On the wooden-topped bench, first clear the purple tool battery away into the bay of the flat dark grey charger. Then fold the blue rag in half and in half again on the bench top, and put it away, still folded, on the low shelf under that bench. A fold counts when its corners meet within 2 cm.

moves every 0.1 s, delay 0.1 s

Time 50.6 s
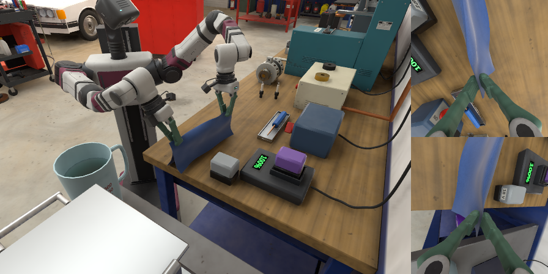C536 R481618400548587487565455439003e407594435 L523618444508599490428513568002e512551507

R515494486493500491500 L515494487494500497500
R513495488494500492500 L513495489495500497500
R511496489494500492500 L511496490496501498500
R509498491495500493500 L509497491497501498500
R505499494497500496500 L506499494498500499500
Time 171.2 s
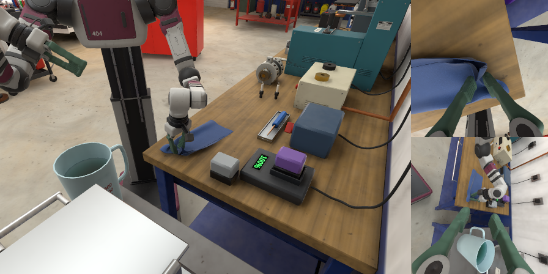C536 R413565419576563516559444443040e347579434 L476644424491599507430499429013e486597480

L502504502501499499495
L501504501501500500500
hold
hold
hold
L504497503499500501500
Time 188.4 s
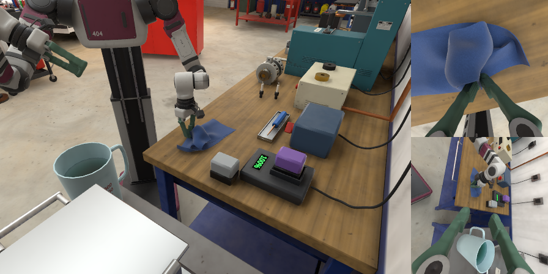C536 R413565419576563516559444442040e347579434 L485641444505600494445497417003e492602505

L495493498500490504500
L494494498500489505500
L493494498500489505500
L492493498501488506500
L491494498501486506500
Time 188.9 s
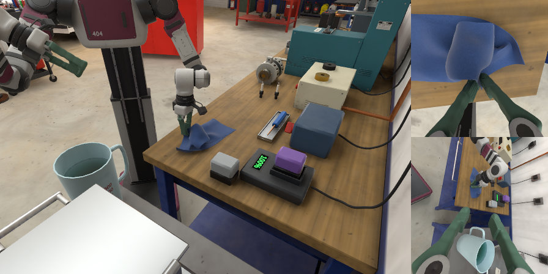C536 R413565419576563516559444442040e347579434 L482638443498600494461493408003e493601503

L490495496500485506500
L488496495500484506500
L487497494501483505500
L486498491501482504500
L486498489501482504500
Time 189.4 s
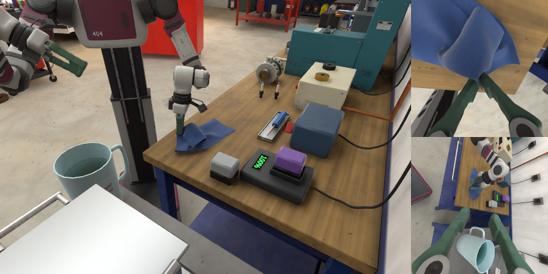C536 R413565419576563516559444442040e347579434 L475635440488599493495492400003e491602499

L486498488501482504500
L486498487501482504500
L486499487501483503500
L488500489501485502500
L489501490500486502500
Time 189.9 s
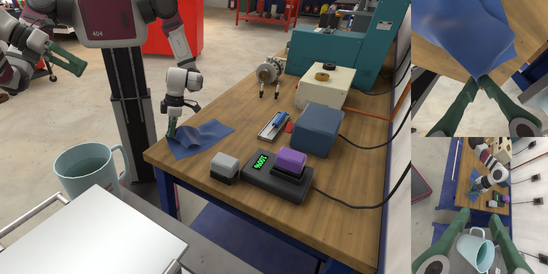C536 R413565419576563516559444442040e347579434 L467635433485598490529495404003e484603493

L490502490500487502500
L491504490501489501500
L492505491501490501500
L492504491501490501500
L493504491500491500500
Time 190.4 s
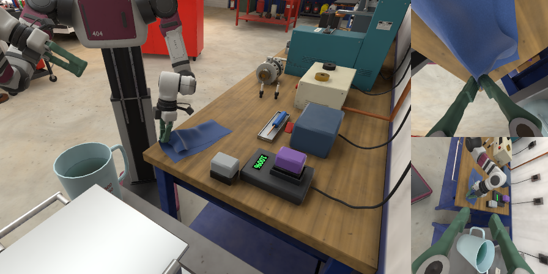C536 R413565419576563516559444442040e347579434 L463636428484598488548497413003e480603491

L493504493500493500500
L496502497500496501500
L499500499
L501500500500499500500
hold
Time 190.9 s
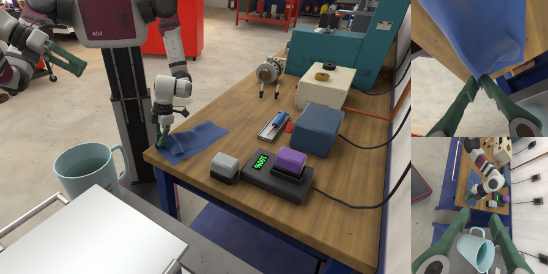C536 R413565419576563516559444442040e347579434 L460638425485598487558498418003e476603489

hold
L500494500498499502500
L500488500497498504500
L501486501496498505500
L501485501496498506500
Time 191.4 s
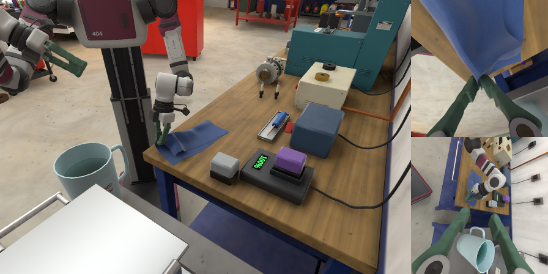C536 R413565419576563516559444442040e347579434 L460635425482597485560498420003e478603489

L500484502496497507500
L500483501495497507500
L500481501495497507500
L500479502495497508500
L499477502495500508500
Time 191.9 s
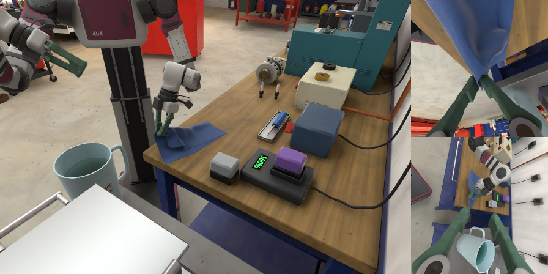C536 R413565419576563516559444442040e347579434 L460626426471592475564499423003e486602492

L499476502495503508500
L499475503495506507500
L498474503495508507500
L497475504496508507500
L497475504496508507500
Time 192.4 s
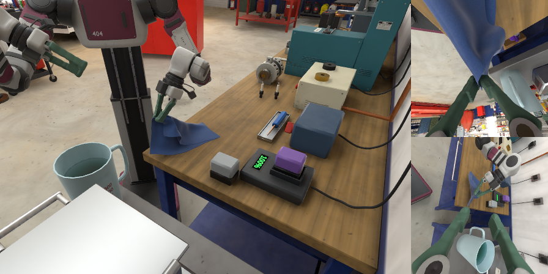C536 R413565419576563516559444442040e347579434 L460612427457585469558500419003e496597493

L497475504496507507500
L497476504496505506500
L497477504497503505500
L497479504497502504500
L497481503498501504500
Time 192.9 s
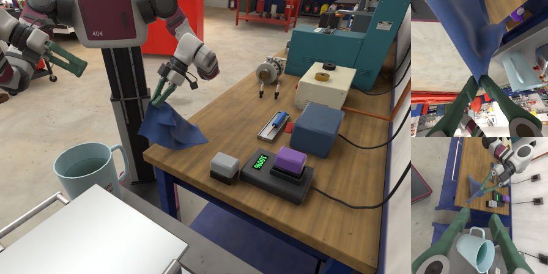C536 R413565419576563516559444442040e347579434 L458598430444577469549500413003e504592492

L497482503498501504500
L497484503498501504500
L498485503498501503500
L498486502498501503500
L498488502
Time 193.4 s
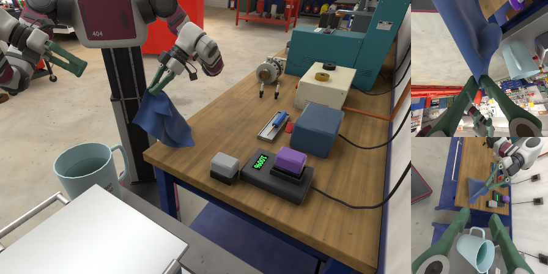C536 R413565419576563516559444442040e347579434 L457588431438571467548500412003e509588491

L499493502
L499498501500500501500
hold
L500500500
hold
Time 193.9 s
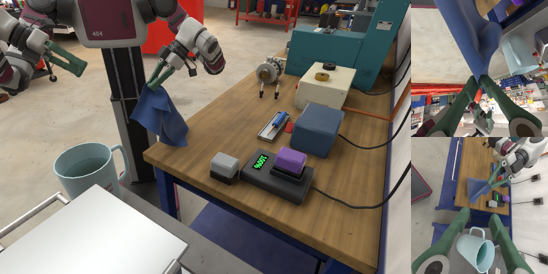C536 R413565419576563516559444442040e347579434 L456585432437570466547500412003e510586491

hold
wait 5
R503508500503501498500
R506518501507502495500
R509524501510502494500
R510528501511503493500
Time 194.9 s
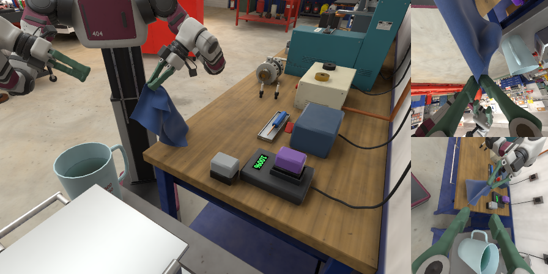C536 R415571419579558519556445437040e347583437 L456585432437570466547500412003e510586491

R512532501512504492500
R513535502514504491500
R513537502515504491500
R513536502514504491500
R512533502513504492500
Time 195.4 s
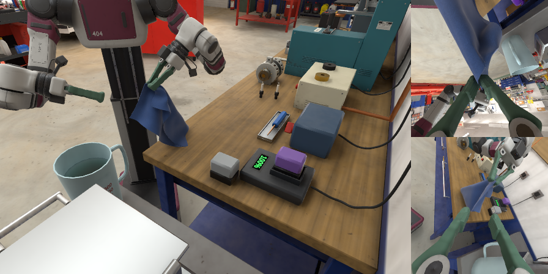C536 R422590420589538526542456421040e352596452 L456585432437570466547500412003e510586491

R511529501511504493500
R509525501510503495500
R507520501508502496500
R504511500504502498500
hold
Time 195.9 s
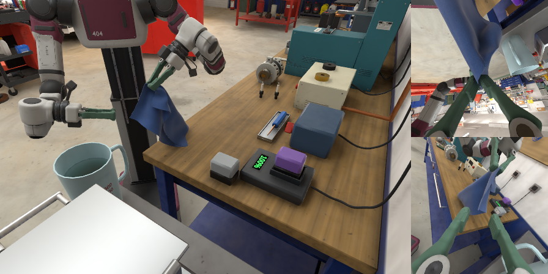C536 R427604420594522527533468411040e358602461 L456585432437570466547500412003e510586491

R500500501500500500500
hold
R500500500
hold
R505501501501499500500
R511501503502498499500
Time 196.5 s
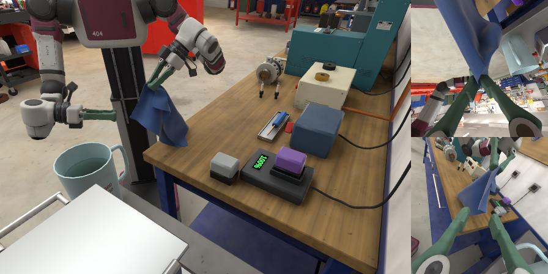C536 R428604421594522527533468411040e358602461 L456585432437570466547500412003e510586491

R516502505502498498500
R518503505503497498500
R519503505503496498500
R519502505503497498500
R516502505503498498500
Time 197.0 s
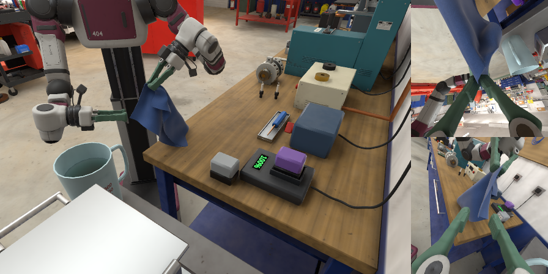C536 R436605423593517533537471412040e365601460 L456585432437570466547500412003e510586491

R512502504502498499480
R506501502501499499500
hold
R500500500500500500500
hold
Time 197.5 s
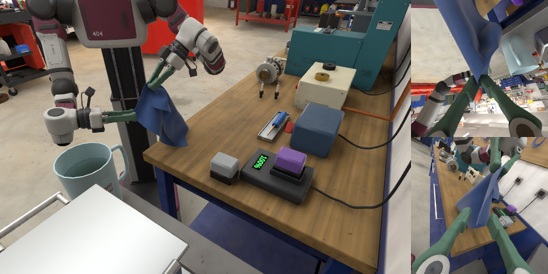C536 R442606424592513536539473412026e370600460 L456585432437570466547500412003e510586491

hold
R500500500500500500480
hold
hold
hold
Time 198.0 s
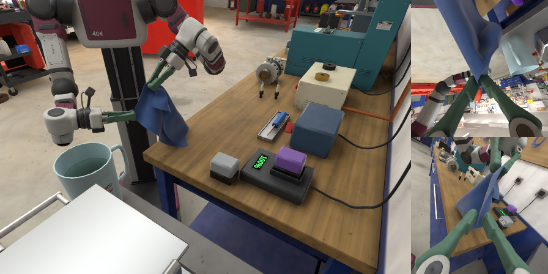C536 R442606424592513537539473412008e370600460 L456585432437570466547500412003e510586491

hold
hold
hold
hold
hold
